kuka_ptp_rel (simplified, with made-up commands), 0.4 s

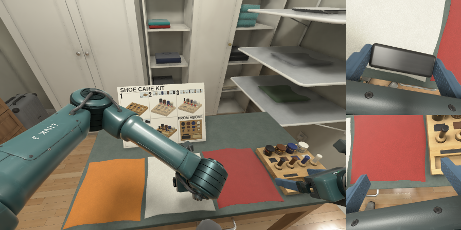R joints 54 87 -73 129 -120 41 -154, 422 -293 1015, 55 27 -79, 45 -89 0, 110. L joints 83 10 -107 116 -126 93 -51, 372 12 967, 43 14 -89, 32 -95 0, 91. Torso joints 495. Base. Head 12 38. Camera 114 18 1435, 77 16 -62, 21 -98 0

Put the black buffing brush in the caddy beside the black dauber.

L: GRIP(85.4)
SET_base({forward 10.3, left -30.3, turn_left -0.11})
